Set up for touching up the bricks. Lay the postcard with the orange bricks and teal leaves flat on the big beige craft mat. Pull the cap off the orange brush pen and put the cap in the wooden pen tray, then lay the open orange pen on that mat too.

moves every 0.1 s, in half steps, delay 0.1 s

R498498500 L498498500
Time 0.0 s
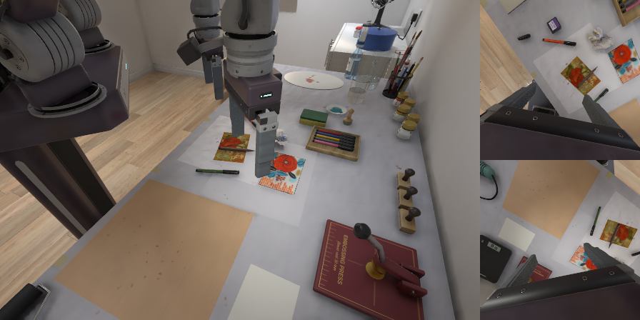C543 R504570328500600500466500594110e450472345 L479580414500600500534500406110e426479431

R499500504500498500500 L499502504500504500500
R502506508500494500500 L504506509500510500492
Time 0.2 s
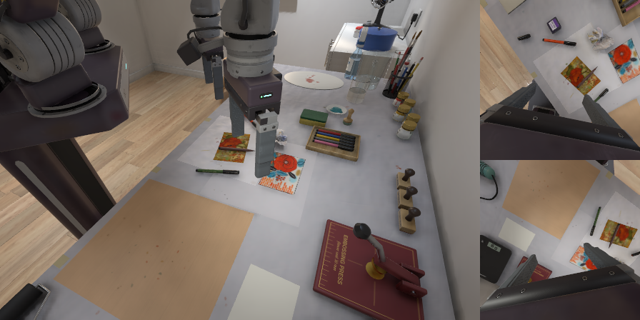C543 R504570327500600500466500594110e450472345 L479580414500600500534500406110e426479431

R507514513500490500500 L510512516500520500500
R512522518500488498500 L515520521500528500485
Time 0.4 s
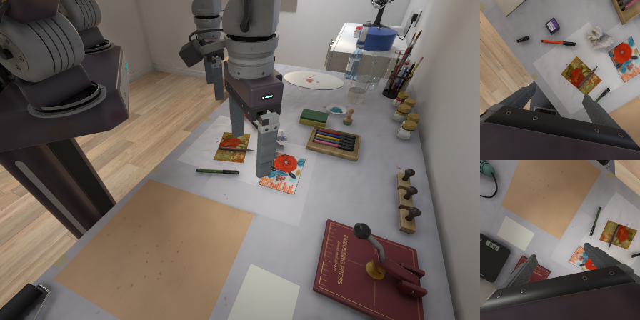C543 R504571328500600500463500593110e451472345 L480581415500600500529500404110e427480431

R515528523500482498500 L516526527500534500500
R518534527500478500500 L518526529500536498494
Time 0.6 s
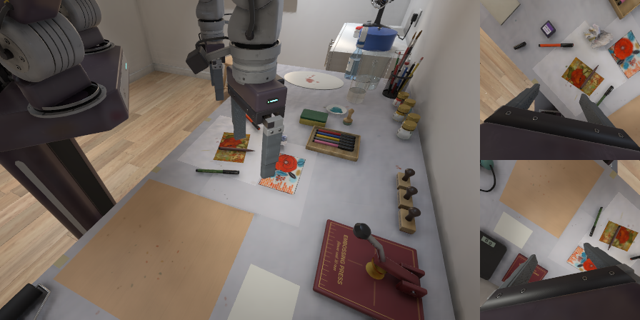C543 R506574330500600500458500591110e452474345 L482583418499600500518500402095e429482432

R520538528500478500500 L520526528500538498500
R520538528500476498500 L520526528500538498494
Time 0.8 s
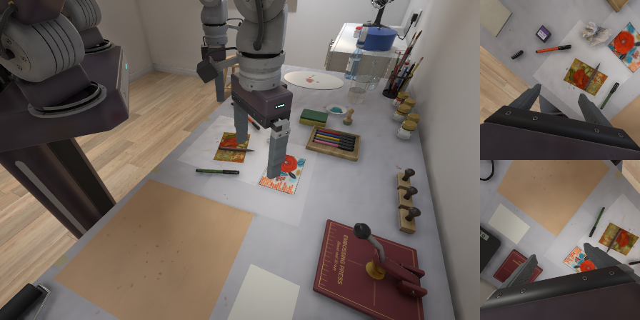C543 R508578333499600500451500587110e455476346 L484586421500600500504500400089e431484433

R520538528500476498500 L518526529500536500500
R521538530500476500500 L518526529500536500494
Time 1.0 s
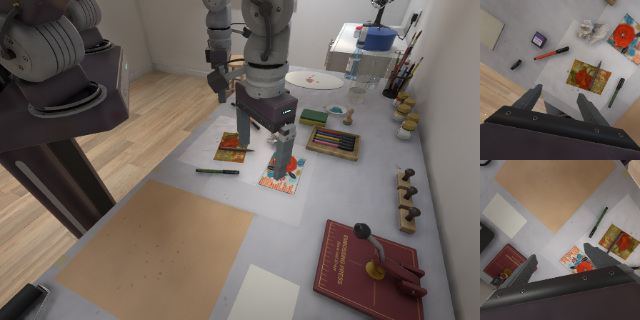C543 R511583336500600500443500582110e458478347 L486589424500600500490500401083e433486434

R521538530502476500500 L518526529500538498500
R523538530502476498500 L518526529502538498494
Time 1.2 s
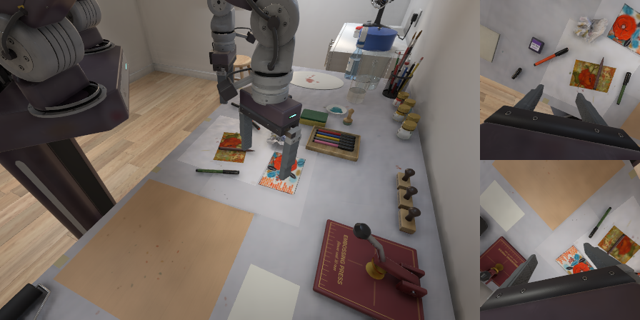C543 R513587339499600500436500577110e462481348 L489592427499600500476499403077e435489436

R520538528500476498500 L518526529502538498500
R520538528500476498500 L520526528500538500493
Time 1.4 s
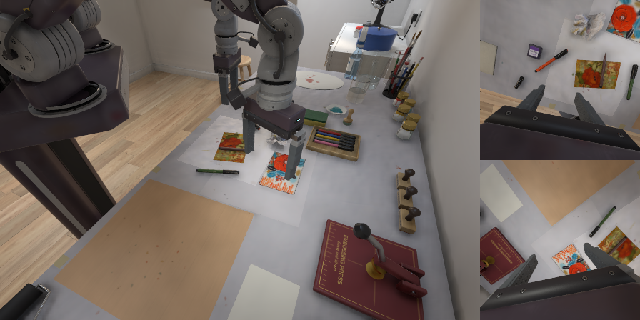C543 R516592342500600500429500571110e464485349 L491595430500600500463500407071e437492437

R521538530500476498500 L521526530500536500500
R521538530500476500500 L518526529500536498494
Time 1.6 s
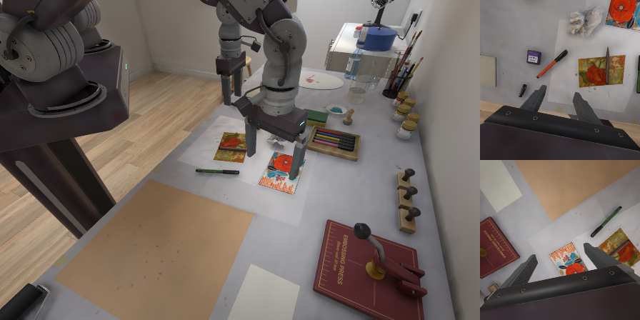C543 R518596345500600500423500564110e467488351 L493598433499600500450499413064e439495439

R520538528502476500500 L518526529500538498500
R520538528502476498500 L518526529500538498494
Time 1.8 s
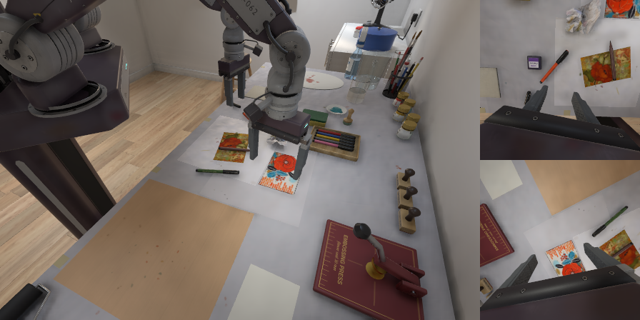C543 R521600349499600500418499557110e470492353 L495601436499600499439499421058e441498440

R518536525500476498500 L518526529502536498500
R515532521500476498500 L518526529502536498494
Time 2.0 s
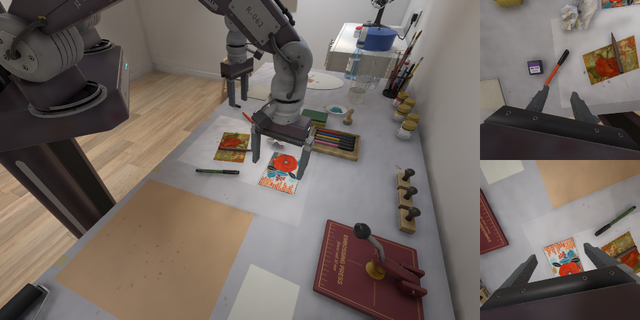C543 R523605351500600500413500549110e472496354 L498604439500600499428499431052e443502442

R512534518500482498500 L518524529500536500500
R509536514 L518524527500536500500
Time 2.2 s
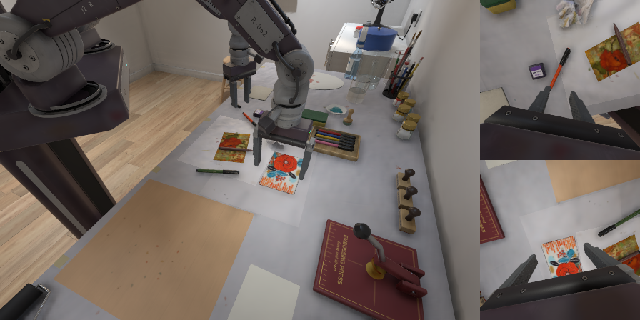C543 R525608353500600500409500541110e474500355 L500607442500600500419500441046e444505443

R504532511 L515520521500530498500
R501524506 L510514516500520498500
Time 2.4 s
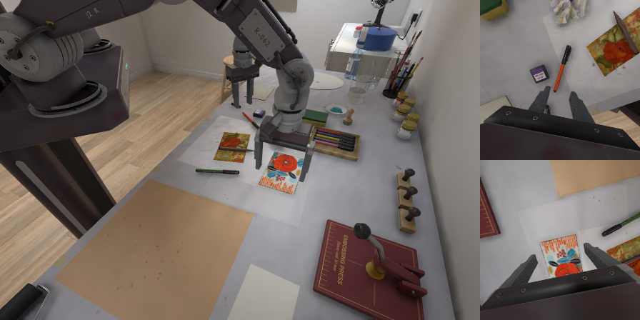C543 R526613355500600500408500540110e476503356 L502610444499600500412499452046e446510445

R498512502 L504506509502510498500
L501502504502504500503
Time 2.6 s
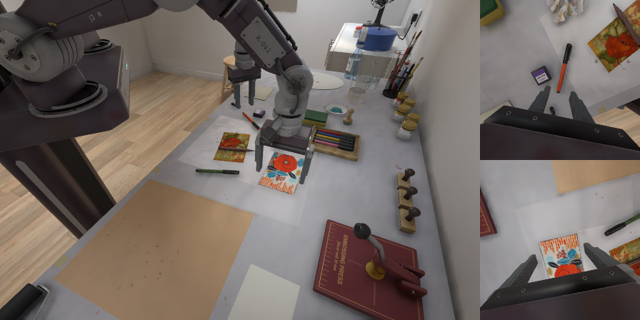C543 R526615355500600500408500540110e477506357 L503611446499600499409499458046e447513446

hold
hold
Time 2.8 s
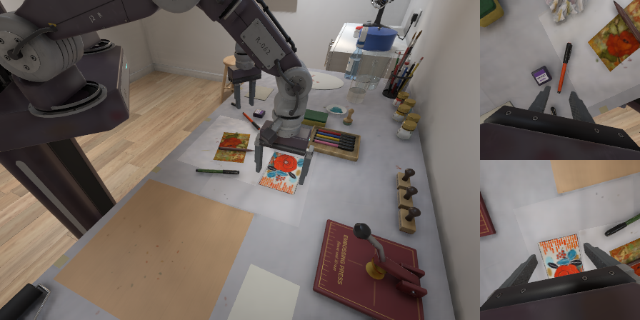C543 R526615355500600500408500540110e477506357 L503612446499600500409500459049e447513446

L496498501500500498495
hold
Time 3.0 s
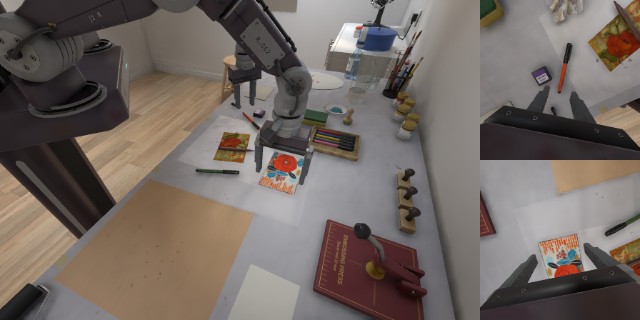C543 R526615355500600500408500540110e477506357 L503612446500600500409500459049e447514446

hold
R498498500
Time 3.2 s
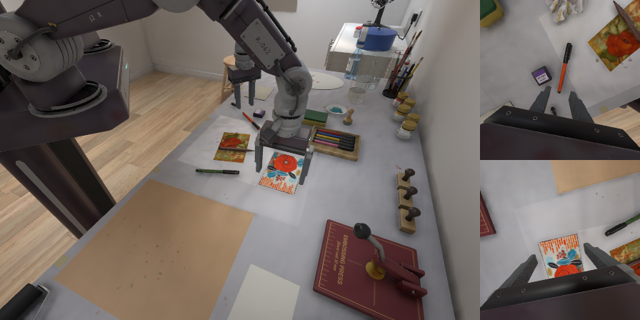C543 R526615355500600500408500540110e477506357 L503611446500600500409500459044e447513446

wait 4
R496496501 L496498503
R496494501 L496496503
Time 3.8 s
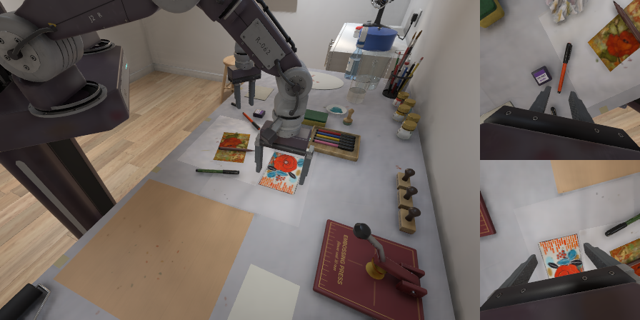C543 R526615355500600500408500540110e477506356 L503612446500600500409500459044e447513446

hold
L496498501
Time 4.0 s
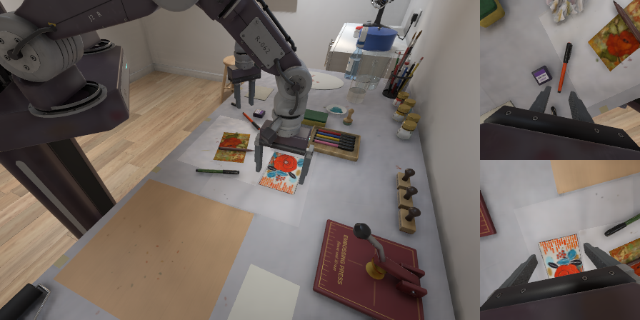C543 R526615355500600500408500540110e477506356 L503611446500600500409500459044e447513446

hold
hold
R498510502 L496512501500498500490
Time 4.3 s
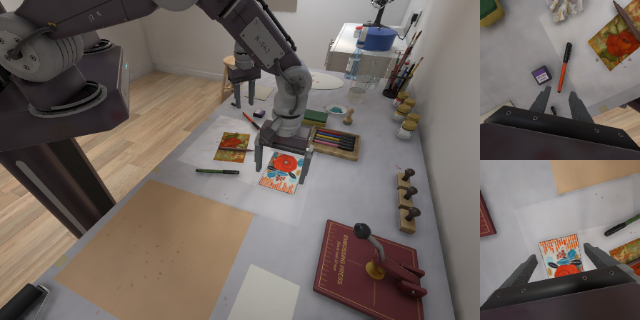C543 R526615355500600500408500540110e477506356 L503611446500600500409500459044e447512446

R498520502 L496526499500498500479
R498526502 L498538498500498500500
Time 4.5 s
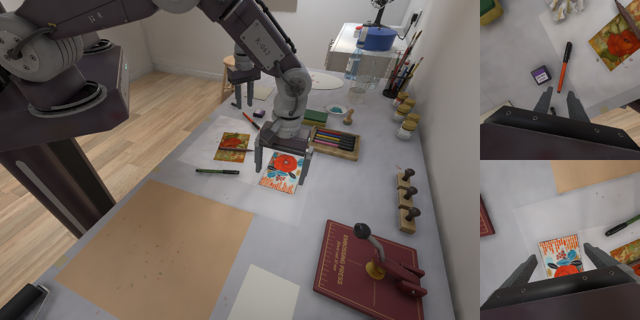C543 R526617355500600500408500540110e477506357 L503613446500600500409500458024e447513446

R498524500 L498540500500496500500
R498518500 L498532500
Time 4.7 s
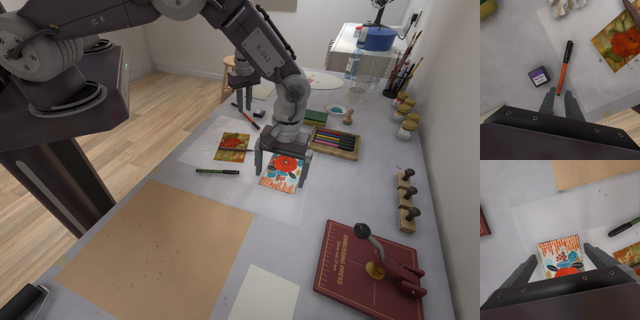C543 R526620355500600500408500540110e478509357 L503618446500600500410500457023e447516446

R498512500 L498520500
L496510501
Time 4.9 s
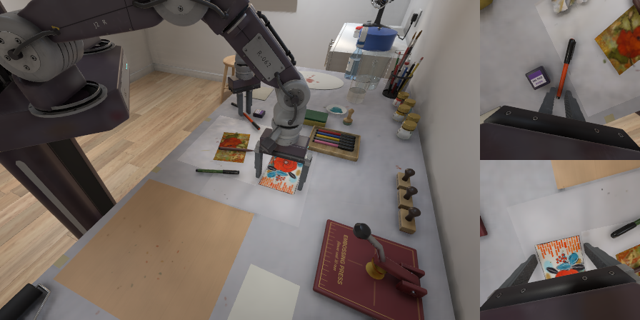C543 R526622355500600500408500540110e478510357 L503621446499600500410500456023e448519446

hold
hold
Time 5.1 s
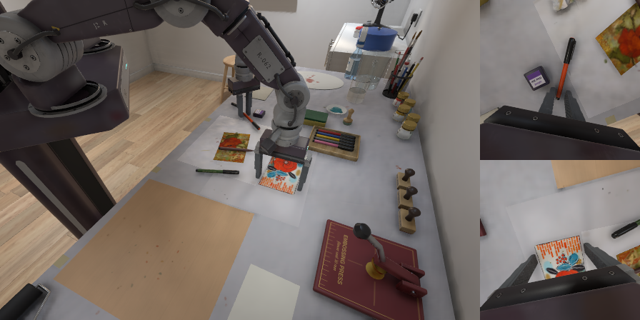C543 R526622355500600500408500540110e478511357 L503622446500600500410500456023e448521446

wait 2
R498500500500500500488 L498498500500500500477
hold
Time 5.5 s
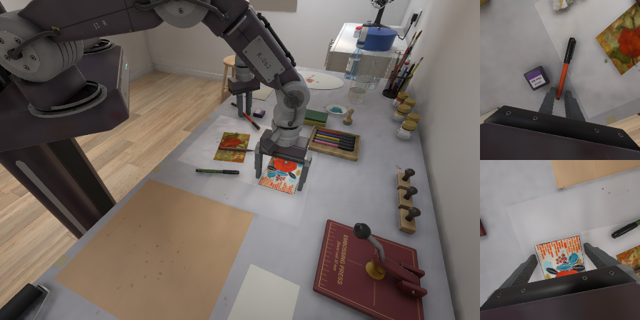C543 R526622355500600500408500540110e478511356 L503622446500600500410500456023e448521446

hold
hold
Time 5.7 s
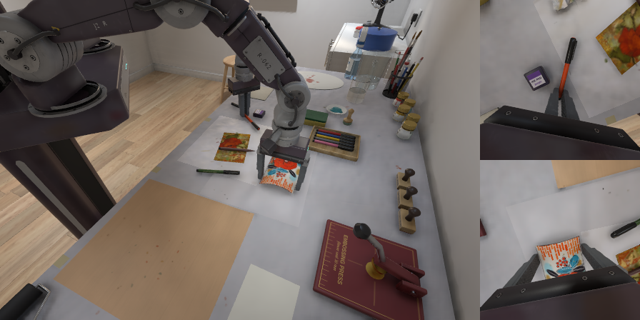C543 R526622355500600500408500540099e478511356 L503622446500600500410500456009e448521446

hold
R498498500 L498490500
R498494500500500500492 L498482500
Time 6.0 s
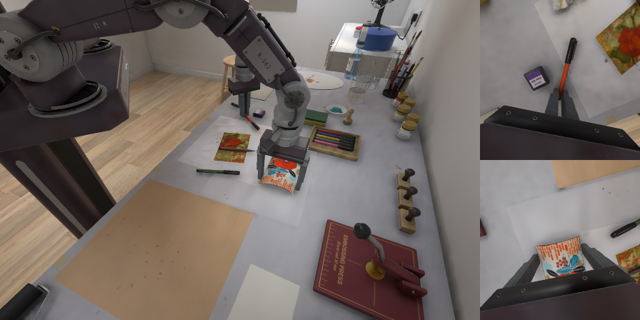C543 R526622355500600500408500540099e478511356 L503622446500600500410500456009e448521446

R496492501 L496472501
R496488501 L496466501
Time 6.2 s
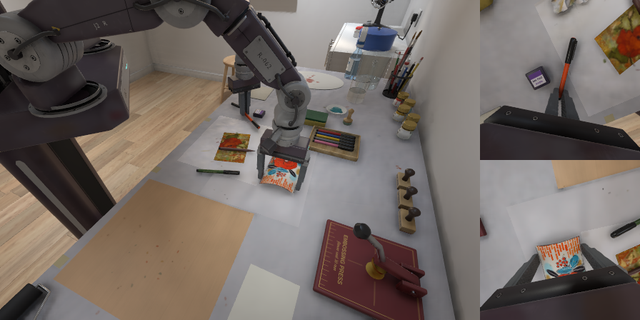C543 R526622355500600500408500540096e478511356 L503620446500600500410500456009e448519446

R498478502 L496462501
R498470502 L496464501
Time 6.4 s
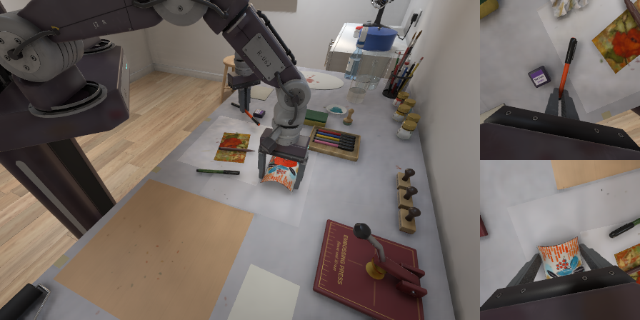C543 R526620355500600500408500540091e478510356 L503616446500600500410500456009e447516446

R498468500 L498470502
R498470500 L498480502
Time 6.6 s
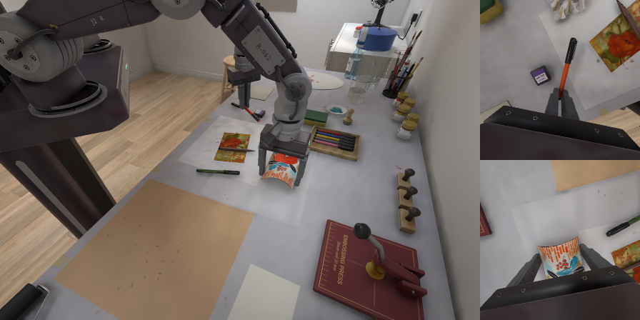C543 R526617355500600500408500540091e478508356 L503612446500600500410500456009e447514446

R496482501500500500505
L496496501
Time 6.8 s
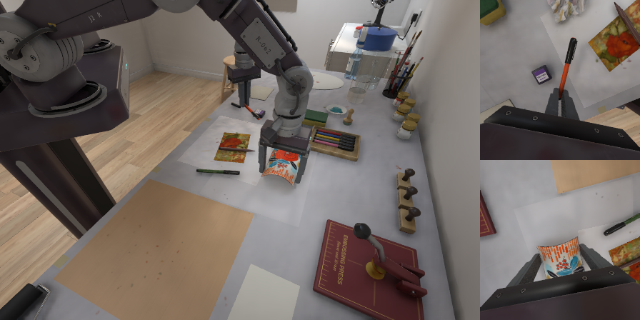C543 R526614355500600500408500540091e477506356 L503611446500600500410500456009e447512446

hold
L498498500
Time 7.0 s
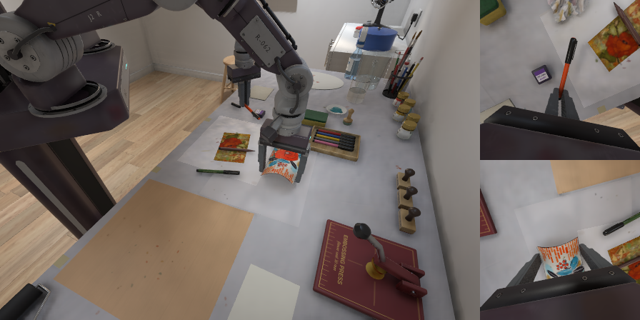C543 R526614355500600500408500540096e477505356 L503610446500600500410500456009e447512446

R498496500500500500496
hold
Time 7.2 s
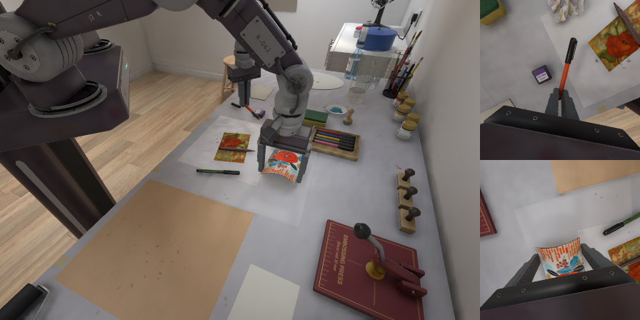C543 R526614355500600500408500540096e477506356 L503610446499600500410500456009e447512446

hold
hold
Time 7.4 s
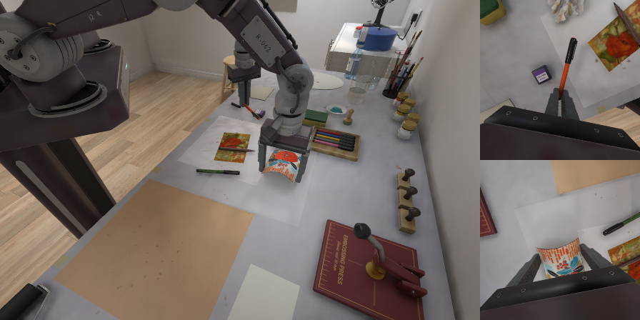C543 R526614355500600500408500540093e477505356 L503610446499600500410500456009e447512446

hold
hold
R485498487 L495498495498498498500
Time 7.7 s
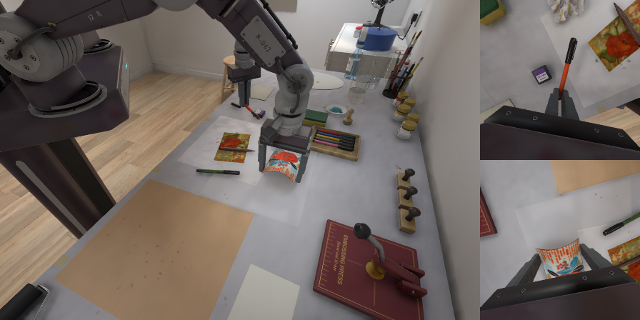C543 R526614355500600500408500540093e477505356 L503610446500600500410500456009e447512446

R471498471 L491498486498496498500
R455498450 L485494477498494498500
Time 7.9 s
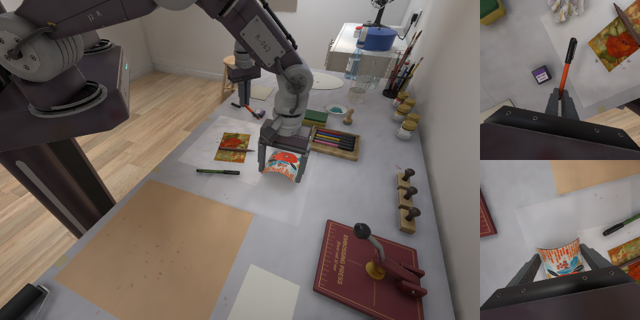C543 R525614354500600500408500540093e476505356 L503611446500600500410500456009e446512446

R441498433 L484492471498492498500
R431496423 L480494461496490499500
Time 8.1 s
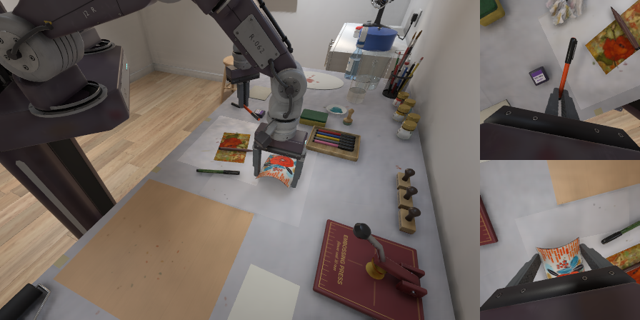C543 R521614349500600500408500540093e475502353 L502610443500600499411500454009e446510445

R426496422 L476494454495488497500
R425498424 L475494450493486497500
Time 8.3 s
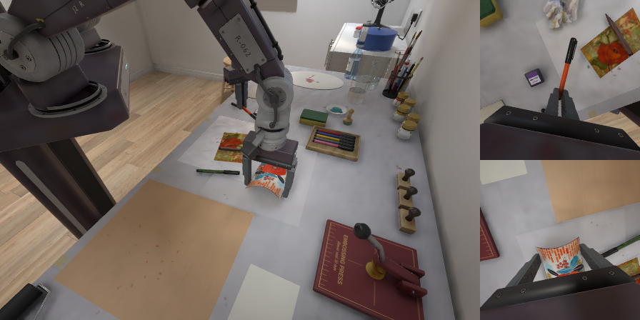C543 R514614341500600501408500540093e472498347 L500610439501600498413500451009e445507443

R423498424 L474492446493486497500
R419498427 L474492446493486497500
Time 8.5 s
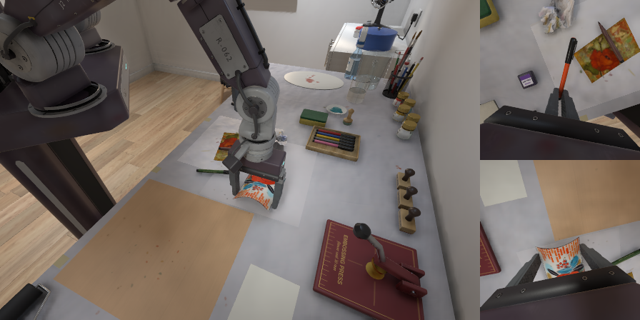C543 R506614333500600501408500540093e470494342 L497609434502600496416500446009e444504441

R417498428 L472492447493484495500
R416498430 L472492447495484495500
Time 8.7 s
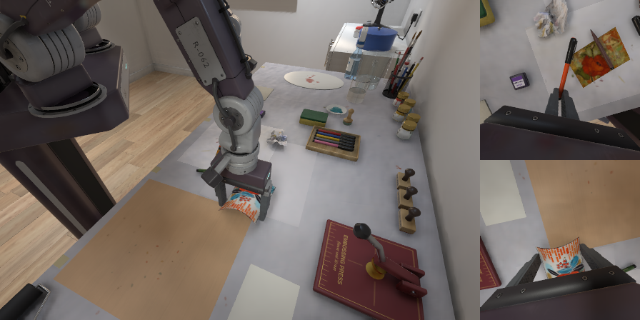C543 R498614325500600501408500540093e466492336 L495609428504600494419500442009e442501438

R414498432 L474492446495484497500
R413498437 L474492446493486497500
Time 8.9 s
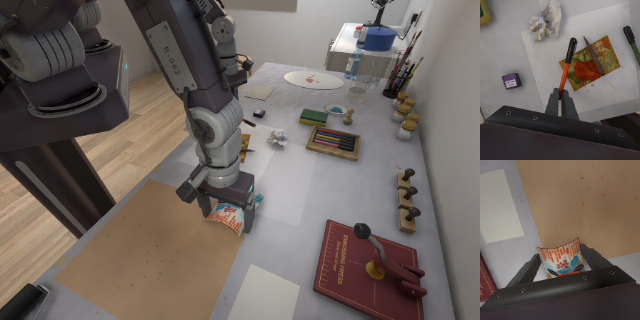C543 R489614317500600501408500540093e462490330 L492608422506600493422500437009e440498435

R410498439 L475492448493486497500
R410496439 L475492450495486495500
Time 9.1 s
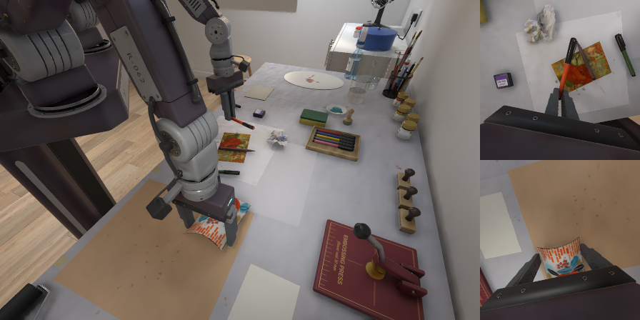C543 R480614310501600501408500540093e458488325 L490607416508599491426500433009e439496432

R410498439 L476492454495486495500
R412500441 L480492461495490497500
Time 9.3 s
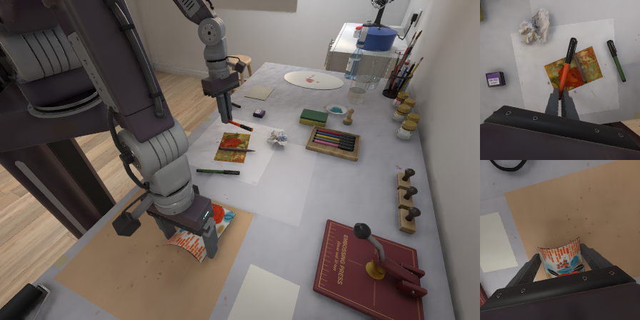C543 R471614304501600501408500540093e452487319 L487607410510599490430500429009e437494429

R417504446 L483496469498492498500
R440516459 L489496478498494498500
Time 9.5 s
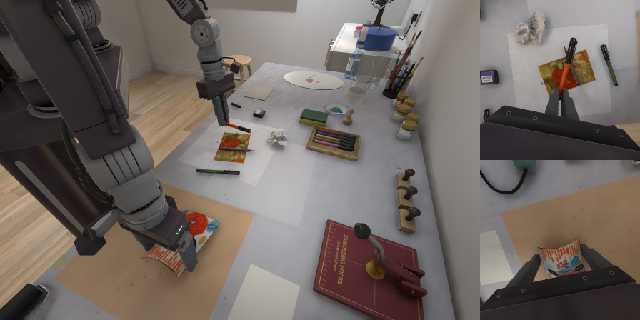C543 R464614299501600501408500540093e446486314 L485606407512599489433500426009e435492427

R462528477 L493496485498496498500
R481530490 L496498493
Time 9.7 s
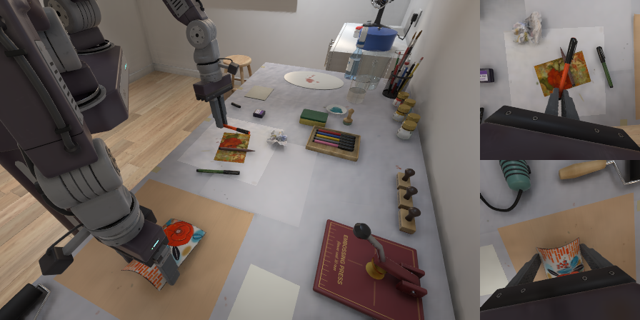C543 R455616293501600501408500540093e442487310 L484606403513599489435500424009e434492426

R495522497
R500512500
